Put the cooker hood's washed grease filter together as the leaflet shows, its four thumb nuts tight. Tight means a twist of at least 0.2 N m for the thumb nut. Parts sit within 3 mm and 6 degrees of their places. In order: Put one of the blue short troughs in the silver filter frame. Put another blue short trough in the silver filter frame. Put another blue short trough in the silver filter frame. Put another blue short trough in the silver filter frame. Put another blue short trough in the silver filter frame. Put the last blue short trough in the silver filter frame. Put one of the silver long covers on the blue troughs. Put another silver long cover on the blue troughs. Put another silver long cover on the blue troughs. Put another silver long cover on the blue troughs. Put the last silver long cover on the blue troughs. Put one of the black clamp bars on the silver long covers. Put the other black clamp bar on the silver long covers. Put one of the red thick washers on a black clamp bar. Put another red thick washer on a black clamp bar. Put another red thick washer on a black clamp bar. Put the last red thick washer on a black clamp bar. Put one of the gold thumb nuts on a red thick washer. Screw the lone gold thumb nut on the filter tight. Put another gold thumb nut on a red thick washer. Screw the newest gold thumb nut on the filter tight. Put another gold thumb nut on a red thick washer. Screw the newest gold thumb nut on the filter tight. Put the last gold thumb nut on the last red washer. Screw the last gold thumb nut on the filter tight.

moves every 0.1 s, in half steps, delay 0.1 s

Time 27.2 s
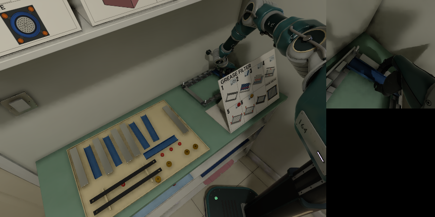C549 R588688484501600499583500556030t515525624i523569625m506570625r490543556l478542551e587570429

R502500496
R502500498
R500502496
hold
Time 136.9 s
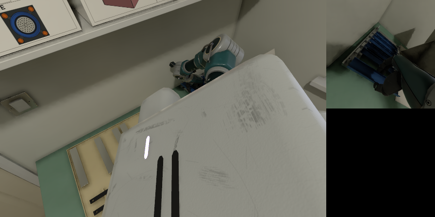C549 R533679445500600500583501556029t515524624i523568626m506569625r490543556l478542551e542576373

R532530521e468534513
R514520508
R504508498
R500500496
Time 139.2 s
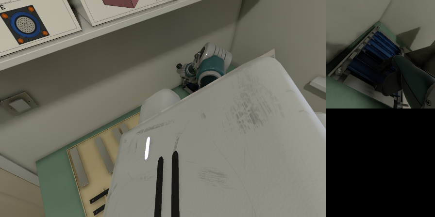C549 R541687451500600500583500556029t515524624i523568626m506569625r490543556l478542551e535583375

R502498490
hold
R500500494
R500500494
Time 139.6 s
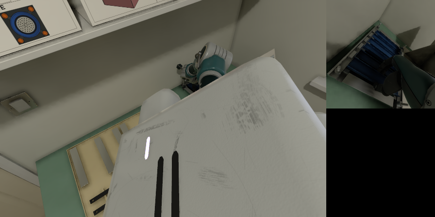C549 R541688451500600500583500556029t515524624i523568626m506569625r490543556l478542551e536583375

R498500494
R498500494
R498496496
hold
R500496496
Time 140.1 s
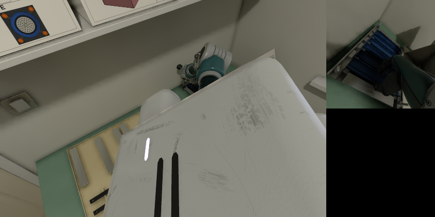C549 R541688451500600500582500557029t515524624i523568626m506569625r490543556l478542551e535583375

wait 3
R500498494
hold
R500500494
hold
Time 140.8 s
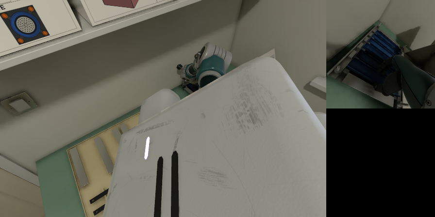C549 R541688451500600500583500556029t515524624i523568626m506569625r490543556l478542551e535583375

R500500496
hold
R498500496
hold
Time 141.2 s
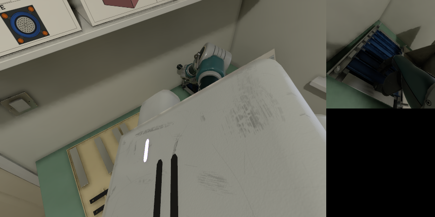C549 R541688451500600500582500557029t515524624i523568626m506569625r490543556l478542551e535583375

hold
hold
R500498496498500500500
R502498496496500504500
R502500498492500508500
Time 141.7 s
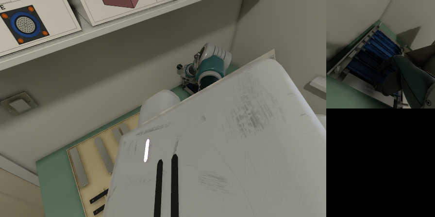C549 R541688451499600499583501556029t515524624i523568626m506569625r490543556l478542551e535583375

R502502498490500512500
R502500498492500512500
R500500496496500508500
R498498496
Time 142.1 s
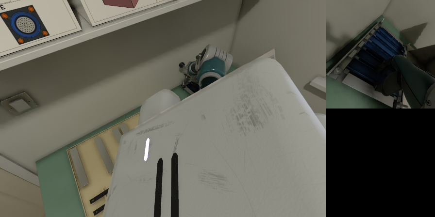C549 R542689451492599493582511556029t515524624i523568626m506568625r490543556l478542551e537585375

Rt503515496i500493498
hold
hold
hold
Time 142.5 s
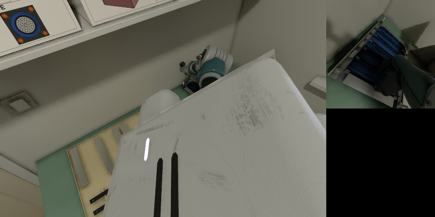C549 R541689451490599493582512556029t516524624i524568625m507568625r490543556l478542551e537585375

Rt501512498i499495499m499496499
Rt500504500i500498500m500499500
Rt500499500i500501500m500501500
Rt500499500
Rt500499500i500502500m500502500
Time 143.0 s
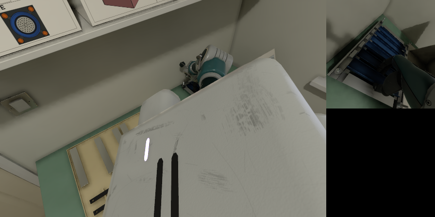C549 R541689451490599493582512556032t515522625i524568626m506569625r490543556l478542551e537585375

Rt500499500i500503500m500503500
Ri500504500m500504500
Rt501499499
Ri500504500m500504500
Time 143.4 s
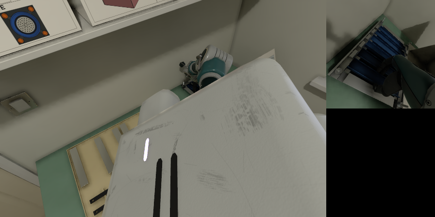C549 R541689451490599493582512556034t515521625i524570625m506570624r490543556l478542551e537585375

Rm500504501
Ri501504500
Ri501504501
Ri501504501
hold
Rm501503502
Ri501504501m501504502
hold
R500496496i501505501
R500492496
